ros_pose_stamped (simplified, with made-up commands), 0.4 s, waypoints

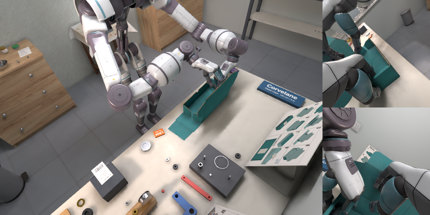R 672 46 140, 47 -3 -88, 88 -4 47, 38, tips 22 29 153, 30 87 154, 6 86 154. L 666 139 38, 14 -1 -99, 5 100 0, 4, tips 21 -47 151, 30 -72 154, 6 -71 153. Base. Camera 1032 -675 907, -49 41 -77, 73 68 -10
right_pose: {position: {x: 0.6716, y: 0.0459, z: 0.1398}, orientation: {x: 0.703, y: 0.669, z: 0.164, w: 0.176}}
right_gripper: {position: 0.0375}
right_thumb: {thumb_x: 0.0216, thumb_y: 0.0289, thumb_z: 0.1534}
right_index: {index_x: 0.0299, index_y: 0.0874, index_z: 0.1545}
right_middle: {middle_x: 0.0059, middle_y: 0.0862, middle_z: 0.1540}
left_pose: {position: {x: 0.6656, y: 0.1391, z: 0.0376}, orientation: {x: 0.027, y: 0.997, z: -0.001, w: 0.069}}
left_gripper: {position: 0.0037}
left_thumb: {thumb_x: 0.0212, thumb_y: -0.0474, thumb_z: 0.1510}
left_index: {index_x: 0.0298, index_y: -0.0716, index_z: 0.1536}
left_middle: {middle_x: 0.0062, middle_y: -0.0715, middle_z: 0.1532}
base: {forward: 0.0000, left: 0.0000, turn_left: 0.000}

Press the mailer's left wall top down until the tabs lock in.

right_pose: {position: {x: 0.7174, y: 0.0406, z: 0.1348}, orientation: {x: 0.704, y: 0.668, z: 0.167, w: 0.176}}
right_gripper: {position: 0.0380}
right_thumb: {thumb_x: 0.0217, thumb_y: 0.0287, thumb_z: 0.1534}
right_index: {index_x: 0.0299, index_y: 0.0873, index_z: 0.1545}
right_middle: {middle_x: 0.0051, middle_y: 0.0872, middle_z: 0.1547}
left_pose: {position: {x: 0.6658, y: 0.1398, z: 0.0348}, orientation: {x: 0.028, y: 0.997, z: -0.006, w: 0.068}}
left_gripper: {position: 0.0010}
left_thumb: {thumb_x: 0.0252, thumb_y: -0.0693, thumb_z: 0.1421}
left_index: {index_x: 0.0293, index_y: -0.0581, index_z: 0.1485}
left_middle: {middle_x: 0.0062, middle_y: -0.0645, middle_z: 0.1502}
base: {forward: 0.0002, left: -0.0001, turn_left: -0.001}
